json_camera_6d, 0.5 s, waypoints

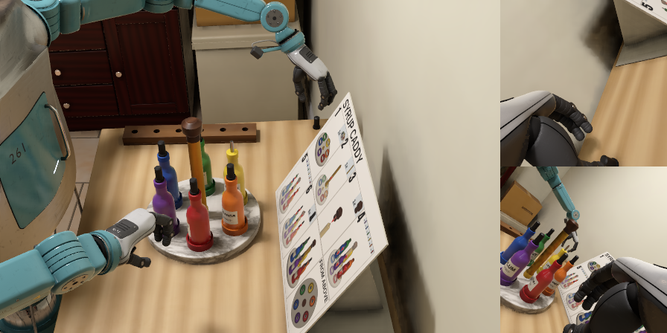R -163 140 1144, 27 48 83, 54 -79 29, 30, tips 15 24 124, 24 69 125, 6 69 125. L 153 -161 1651, 9 76 64, -83 -30 47, 39, tips 15 -19 124, 24 -74 125, 7 -74 125. Base. Camera 1026, -4 -77 -64
{"right": {"position": [-0.163, 0.140, 1.144], "rotation": [-0.798, -0.372, 0.475, 0.539, -0.792, 0.286], "gripper": 0.030, "thumb": [0.015, 0.024, 0.124], "index": [0.024, 0.069, 0.125], "middle": [0.006, 0.069, 0.125]}, "left": {"position": [0.153, -0.161, 1.651], "rotation": [-0.551, 0.574, -0.606, -0.830, -0.302, 0.469], "gripper": 0.039, "thumb": [0.015, -0.019, 0.124], "index": [0.024, -0.074, 0.125], "middle": [0.007, -0.074, 0.125]}, "base": [0.000, 0.000, 0.000]}

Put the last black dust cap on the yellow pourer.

{"right": {"position": [-0.163, 0.140, 1.145], "rotation": [-0.798, -0.372, 0.474, 0.539, -0.792, 0.286], "gripper": 0.030, "thumb": [0.015, 0.024, 0.124], "index": [0.024, 0.069, 0.125], "middle": [0.006, 0.069, 0.125]}, "left": {"position": [0.163, -0.143, 1.677], "rotation": [-0.547, 0.581, -0.603, -0.832, -0.298, 0.468], "gripper": 0.040, "thumb": [0.015, -0.019, 0.124], "index": [0.024, -0.074, 0.125], "middle": [0.007, -0.074, 0.125]}, "base": [0.000, 0.000, 0.000]}
